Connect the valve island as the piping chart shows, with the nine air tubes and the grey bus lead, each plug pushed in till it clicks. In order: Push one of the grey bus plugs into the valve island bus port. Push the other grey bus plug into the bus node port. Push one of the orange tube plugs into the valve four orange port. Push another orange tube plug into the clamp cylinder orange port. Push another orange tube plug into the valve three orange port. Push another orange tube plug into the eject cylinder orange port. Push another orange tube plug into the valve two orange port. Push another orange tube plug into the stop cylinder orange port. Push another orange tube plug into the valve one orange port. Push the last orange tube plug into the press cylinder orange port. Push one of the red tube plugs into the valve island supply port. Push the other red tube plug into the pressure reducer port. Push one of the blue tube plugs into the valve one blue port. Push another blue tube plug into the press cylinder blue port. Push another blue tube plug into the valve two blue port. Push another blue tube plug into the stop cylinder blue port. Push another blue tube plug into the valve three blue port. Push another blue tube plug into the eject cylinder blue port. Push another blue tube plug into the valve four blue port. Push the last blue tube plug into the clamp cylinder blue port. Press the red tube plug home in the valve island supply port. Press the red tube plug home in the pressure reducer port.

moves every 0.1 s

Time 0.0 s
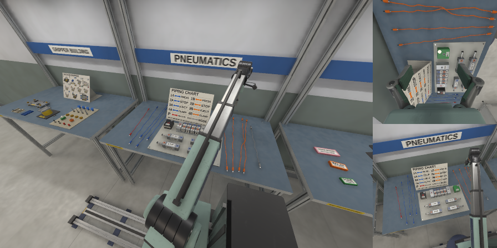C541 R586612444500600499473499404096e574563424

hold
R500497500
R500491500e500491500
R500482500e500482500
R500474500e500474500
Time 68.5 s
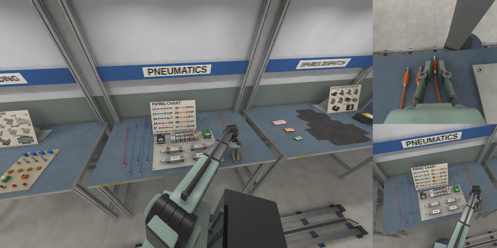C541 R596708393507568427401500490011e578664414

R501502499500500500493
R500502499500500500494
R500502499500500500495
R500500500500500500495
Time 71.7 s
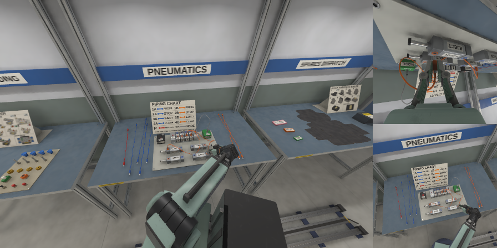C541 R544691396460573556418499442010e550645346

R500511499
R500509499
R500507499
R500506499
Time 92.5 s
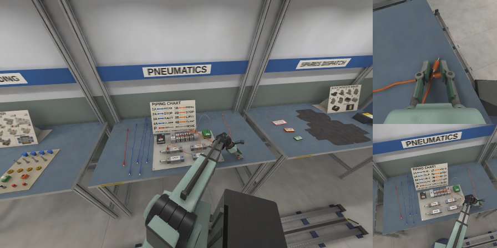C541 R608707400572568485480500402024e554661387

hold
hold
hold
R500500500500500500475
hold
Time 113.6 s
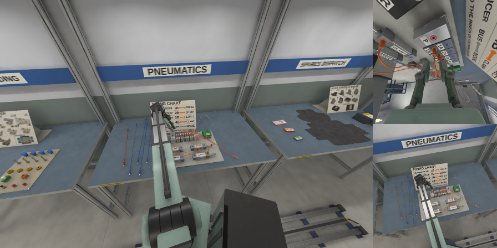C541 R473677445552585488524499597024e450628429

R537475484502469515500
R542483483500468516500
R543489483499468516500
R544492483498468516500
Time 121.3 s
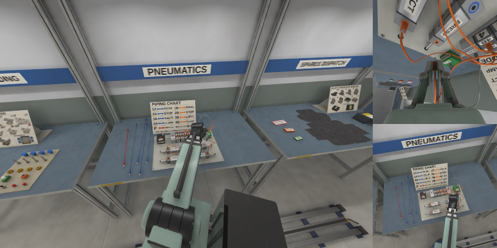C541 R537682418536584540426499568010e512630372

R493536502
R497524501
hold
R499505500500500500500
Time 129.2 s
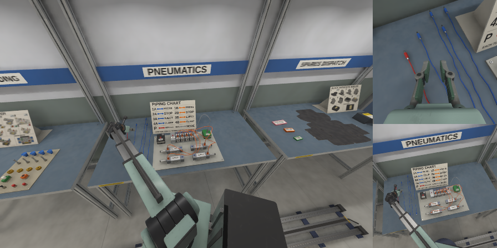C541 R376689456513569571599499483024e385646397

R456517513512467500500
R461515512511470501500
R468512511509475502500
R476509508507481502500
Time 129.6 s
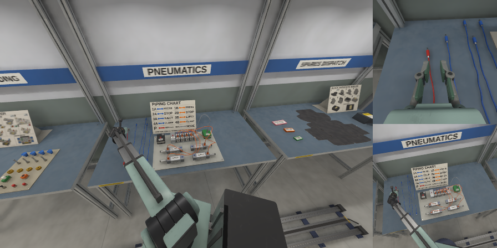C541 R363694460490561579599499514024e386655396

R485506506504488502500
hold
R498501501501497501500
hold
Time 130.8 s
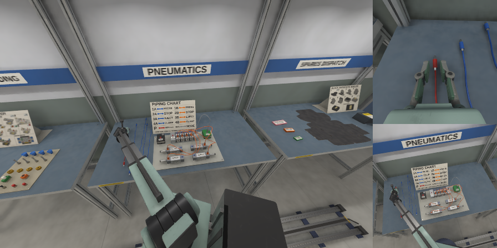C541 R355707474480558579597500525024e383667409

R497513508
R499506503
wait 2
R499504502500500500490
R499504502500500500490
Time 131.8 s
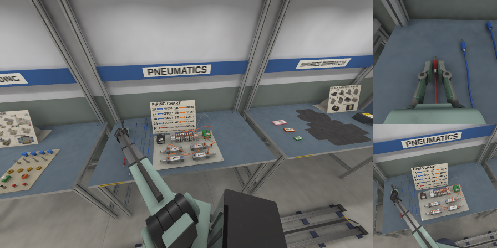C541 R355708475479557580597500525014e382670411

R499504502499500500493
R499504501499500500494
R500499500498500499495
R500489498496500499495
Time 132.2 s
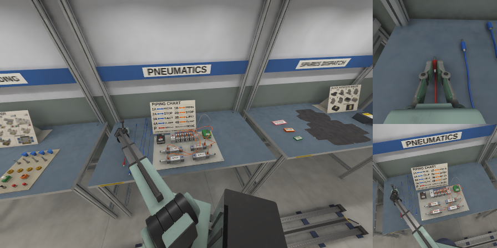C541 R355708475479558579597500525010e382669411

R507476495492501498500
R519461491487504497500
R535456487481509496500
R549457485477513495500
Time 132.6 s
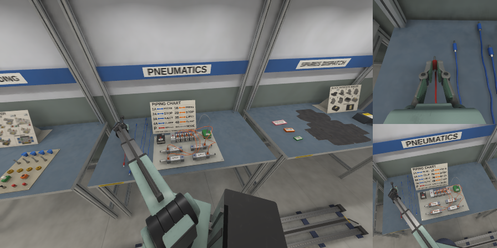C541 R360698472485568571598500521010e385655412

R561460484475517496500
R568461485474518497500
R571463486474519499500
R571465487474520500500
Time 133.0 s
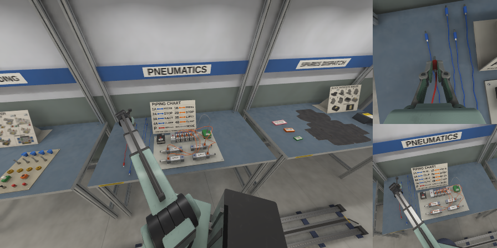C541 R382684467499587550600500501010e397634418

R571467488474520501500
R570469488475520502500
R570471488475520504500
R571472487475520505500
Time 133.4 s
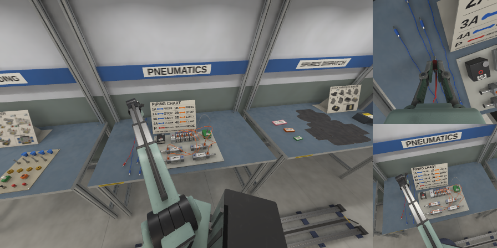C541 R406673463505598521598500478010e415619428

R572474487475520507500
R572478486476520508500
R573484485476520510500
R575490484477520511500
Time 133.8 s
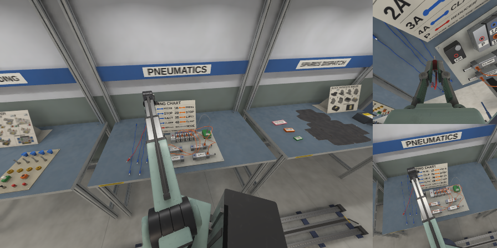C541 R430665458497600493590500456010e440611438

R576497483477521513500
R574505483478521514500
R570517484480520515500
R564530486482518515500
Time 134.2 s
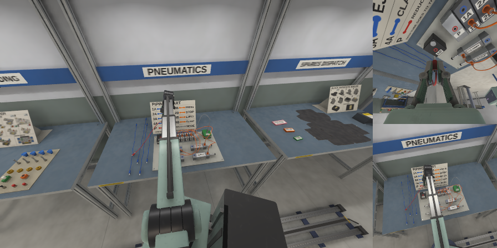C541 R453665453479594473578500438010e472615443

R553540489485515514500
R538546491489512511500
R523544494493508507500
R510535497
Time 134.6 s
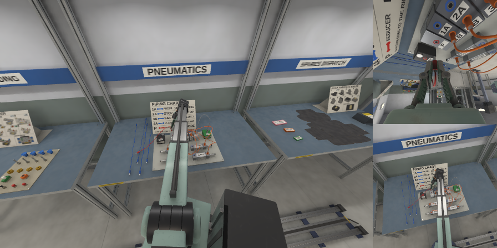C541 R471681448457582463565500424010e494633444

R504523499
hold
hold
R500501500
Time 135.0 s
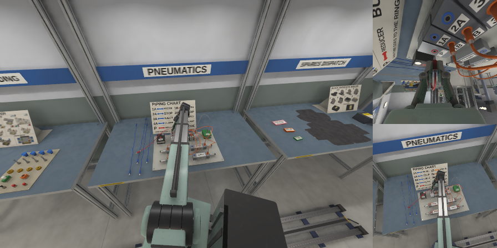C541 R472686448456582463564499423010e496638444

hold
hold
R500501500
R501505500
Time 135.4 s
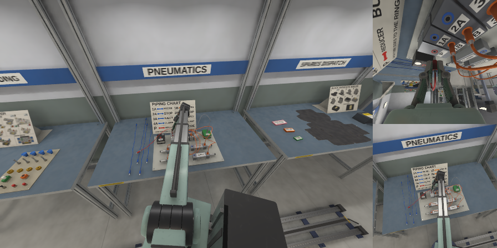C541 R472687448456582463564499423010e496638444

R501510501
R501512501
R500511501
R500509500
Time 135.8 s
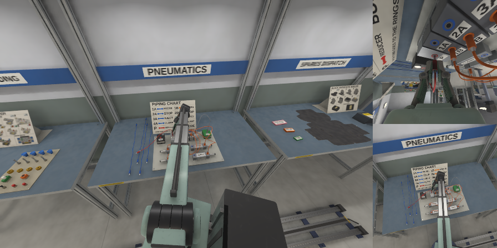C541 R472690448456582462564499424010e496641444

R500507500
R500505500
R500504500
hold
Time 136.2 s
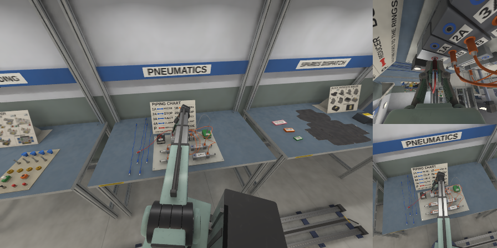C541 R472692448456582462564499424010e496643444

hold
hold
hold
hold
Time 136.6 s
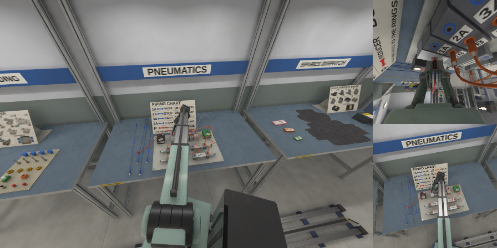C541 R472692449456582462564499424010e496643444

hold
R500506500
R500509500
R501512501
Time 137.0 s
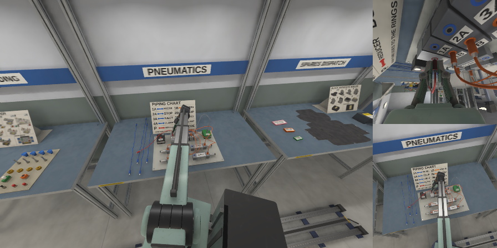C541 R472692449456582462564500424010e496643445

R501513501
hold
hold
R501504501
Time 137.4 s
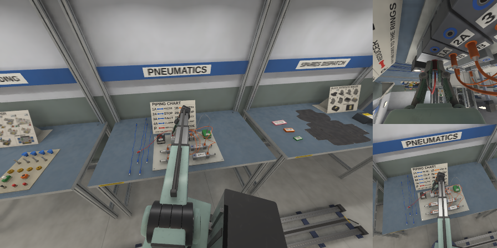C541 R472693449455581462564500424010e497645446

R501500501
R501499500
hold
hold
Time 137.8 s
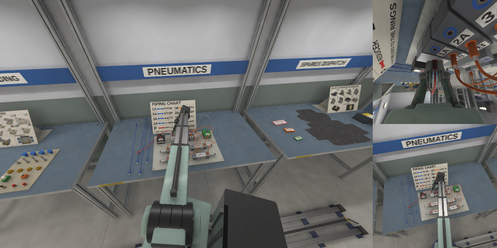C541 R472693448456582462564499424010e496644444

R501499501500500499515
R501499501500500500514
hold
R501500500500500500500
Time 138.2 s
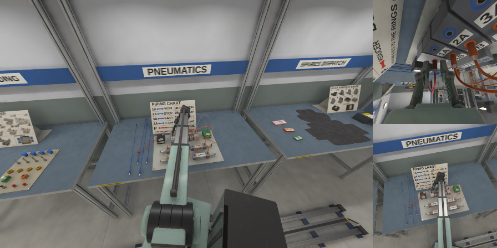C541 R472693449456582463564500423024e496644445

hold
hold
R503494502
R508484506
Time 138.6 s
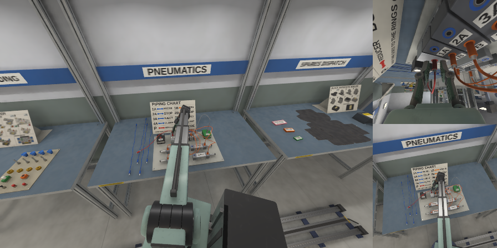C541 R473692449456582462564499424024e497644445

R515470513
R522458519
R518454519501505498500
R506457511504516494500
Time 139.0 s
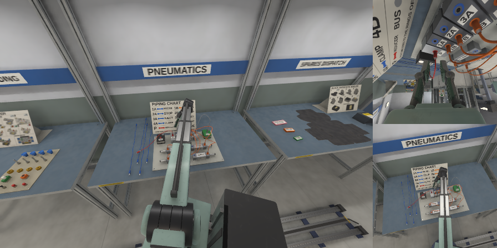C541 R479680454456582463563499423024e502633449

R490467500506525490500
R480477492507531487500
R476487488506533486500
R475492486505533486500
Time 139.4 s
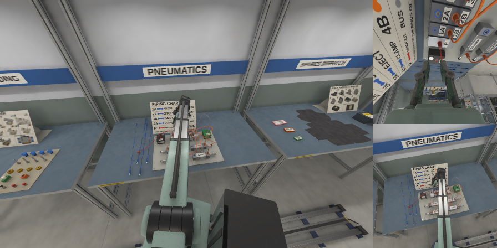C541 R473671452461591486530498405024e496621437

R473495485504533486500
R473497486502533486500
R473501486500534485500
R473504486499534485500
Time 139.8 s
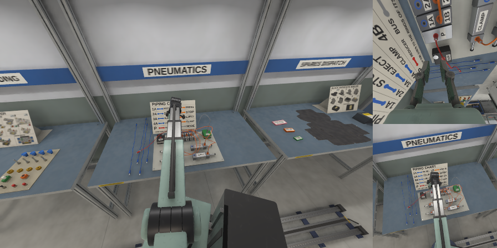C541 R465670448473596500495498400024e481617423

R473507486498533485500
R473509487496533486500
R474510488494533487500
R474511489493534487500
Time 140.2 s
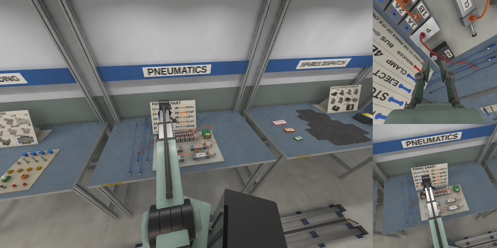C541 R455673443493600502452499412024e465617417

R475511488492534488500
R475512487491533488500
R476513487489533489500
R475514486488533490500
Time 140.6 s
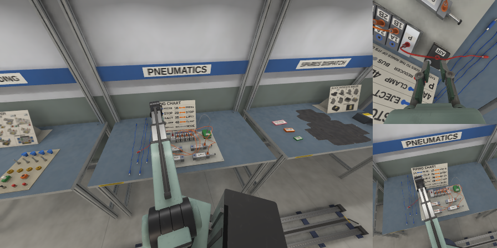C541 R446677438506599491422499438024e450621418

R475515487487534492500
R476515487487534493500
R476515488486533495500
R476515488485533496500
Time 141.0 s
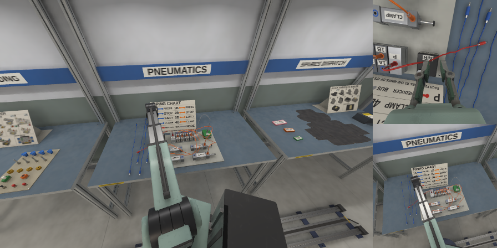C541 R439682434507597476405499469024e441627424

R476515489484533498500
R476515489484533499500
R477514489483532501500
R478513489483532502500
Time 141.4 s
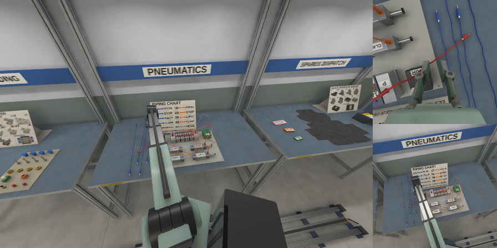C541 R429688430493589455401499512024e439634431

R478513489482532504500
R478513489482532506500
R479513488482531508500
R480512488482530510500
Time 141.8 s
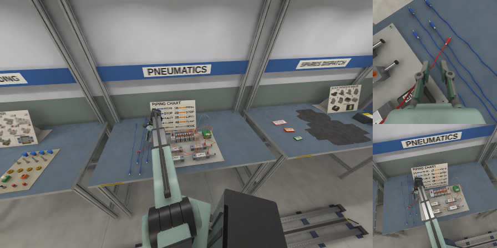C541 R421692426468577444412499548024e445644434

R481511488483529511500
R482510489485527511500
R486508491488522510500
R490506493492517508500
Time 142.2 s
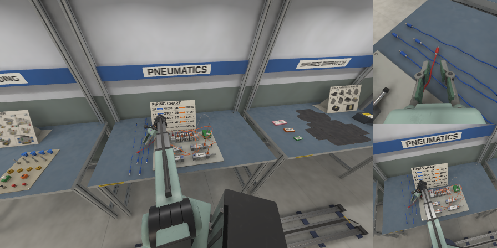C541 R416695422443561445431500572024e453655430

R493504496495511506500
R496502498
hold
hold
hold
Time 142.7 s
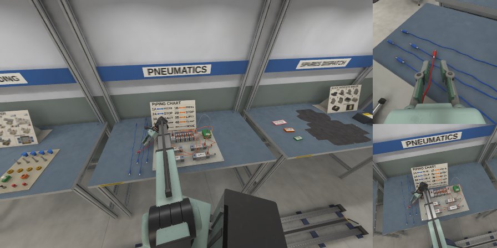C541 R414696421437557448436500577024e455659428

R494504494503502497500
R486509487506505493500
R479513481509507489500
R476515478509508488500
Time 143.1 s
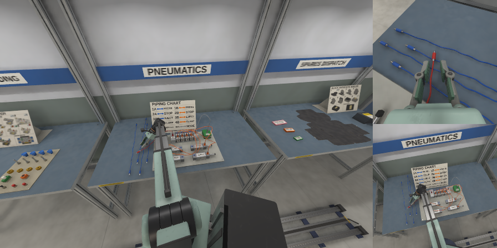C541 R409699417439566455441500580024e451657421

R477517480508508489500
R480517482507507491500
R485516487504505494500
R491514492
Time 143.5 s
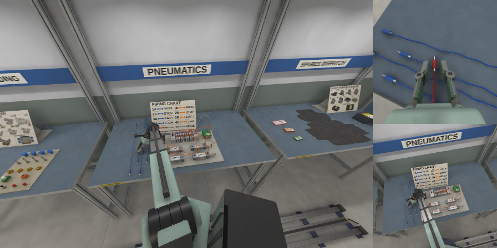C541 R403705411443575465447500585024e443657409

hold
hold
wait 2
R500501500500500500476
hold
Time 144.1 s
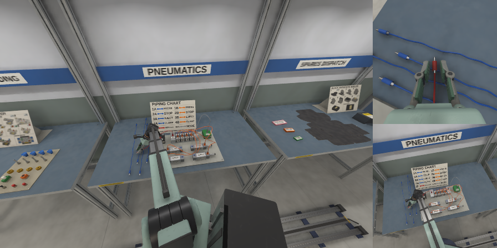C541 R402706411444575465447500585024e442658408

hold
R500500500
hold
hold
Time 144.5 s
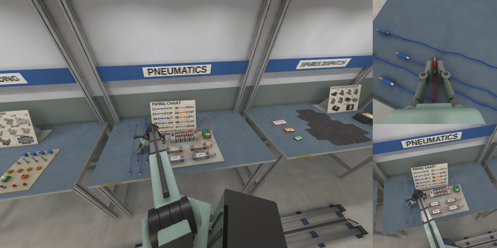C541 R402707411444575465447500585010e442659408

R501494500501500499500
R502484502502500497500
R505471504505496493500
R509460507508490489500
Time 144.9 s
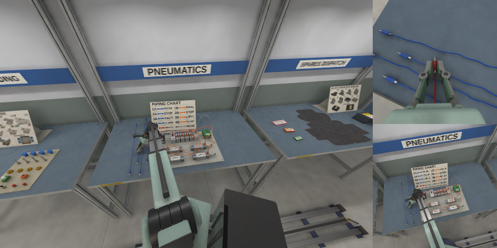C541 R403704411445576466447500585010e442653408

R514457510511482486500
R516459513513476485500
R517464514514472486500
R518469515514469487500
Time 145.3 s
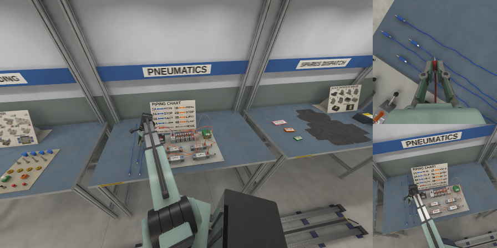C541 R408688415468589468427498568010e435636411

R518472514515468489500
R518474514516468490500
R519476513517468492500
R520477514518468493500
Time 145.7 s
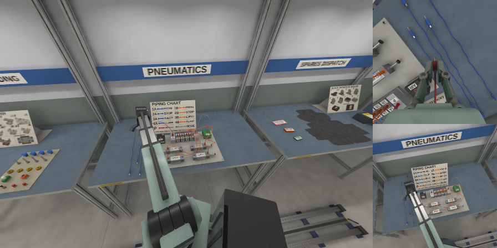C541 R415679420490597478407499536010e430624410

R520477514518468496500
R520478514518468497500
R521479514519468499500
R523481514519468501500
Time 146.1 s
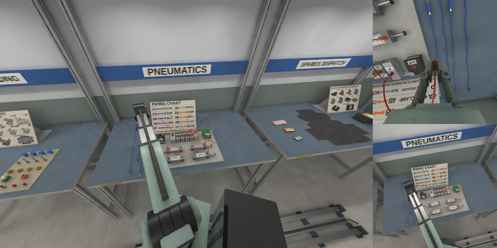C541 R421672424499600495400499503010e432616404

R523483514519468503500
R524486513518468505500
R525491513517468506500
R525496513517468508500
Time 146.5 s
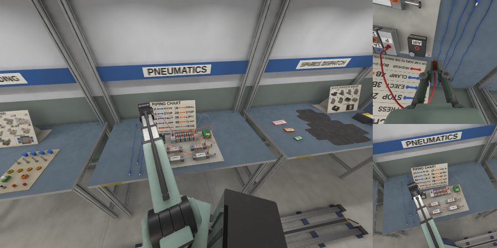C541 R430666430490598518408498460010e443613396

R527502514516468509500
R527508514515468511500
R527516514514468512500
R527524514513468514500
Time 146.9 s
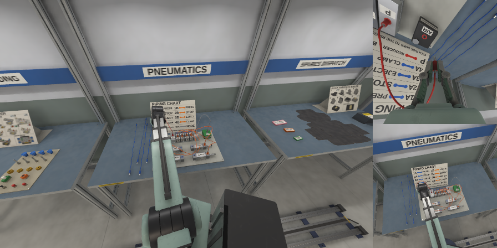C541 R439668435470591527430498428010e461618395

R525532513511471513500
R521539511508476511500
R514540507505483508500
R507535503
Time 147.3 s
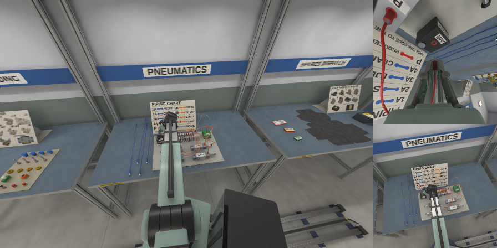C541 R446681439449583524455499411010e477632399

R502524500
R501513500
hold
R500501500
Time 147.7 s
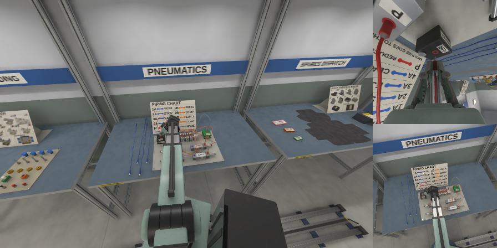C541 R447687439447582523458499409010e479638400

hold
hold
R499505498
R499510497
